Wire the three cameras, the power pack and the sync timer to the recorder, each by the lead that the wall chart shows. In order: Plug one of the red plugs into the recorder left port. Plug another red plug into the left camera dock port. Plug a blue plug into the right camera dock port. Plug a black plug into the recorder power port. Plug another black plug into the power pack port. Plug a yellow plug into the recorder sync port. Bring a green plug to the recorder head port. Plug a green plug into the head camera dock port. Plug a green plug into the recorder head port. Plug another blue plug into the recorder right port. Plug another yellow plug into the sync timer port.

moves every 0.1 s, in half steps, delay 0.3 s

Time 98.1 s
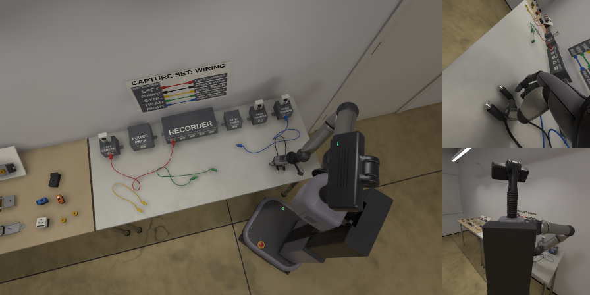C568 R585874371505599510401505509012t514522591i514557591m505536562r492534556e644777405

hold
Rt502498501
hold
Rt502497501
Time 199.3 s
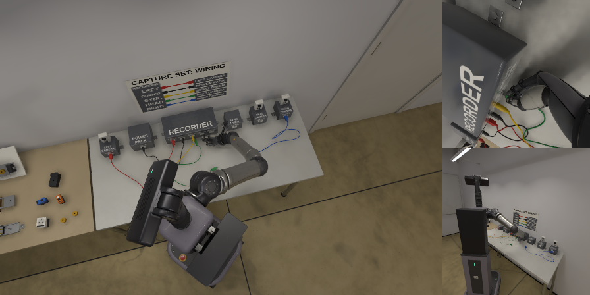C568 R485866417401502510502600498000t513535605i520544606m505544606r492534556e543798350

R497496506i497486492r500500498
Rt506529483m499486492r500500498
Rr500500498
Rt505526484r500500498
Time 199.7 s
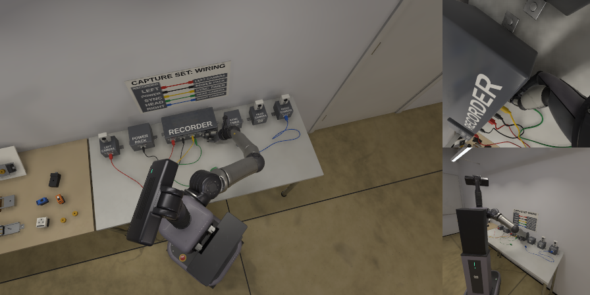C568 R484865420400502505502600498000t512539603i518540605m505541604r492534553e542799352

Rm499487492r500500498
R497496500t505524485i497488493m500488492
R501492484t503513493i499496497m500496496r500500501
R511484466501500496500t501493500i501509501m501509500r500500504
R526470441500500486500t501481503i502516502m501515502r500500505
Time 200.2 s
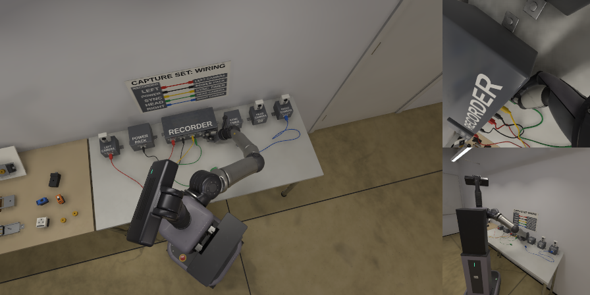C568 R484865420400502505502600498000t512541602i519540604m505540604r492534550e542799352

R542452427498500476500t500482503i502512501m501513502r500500504
R555434420498500468500i500508500m500508501
R558426425496500463500t500495500
R551434438496500466500
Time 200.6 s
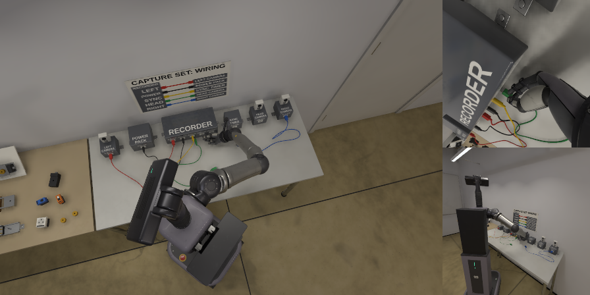C568 R488861412401509506509600498014t513527604i521554606m505554605r492534555e549790347

R539450457497500475500
R522472477
R508488491500500494500
hold
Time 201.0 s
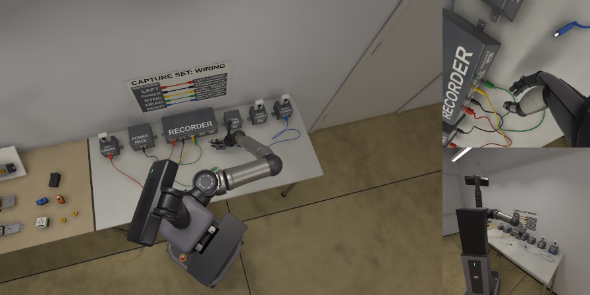C568 R498850400404529506529596496021t513522604i520556605m505556605r492534555e556770340

hold
hold
R497502486501510487500
R497504475501520473500e484426537
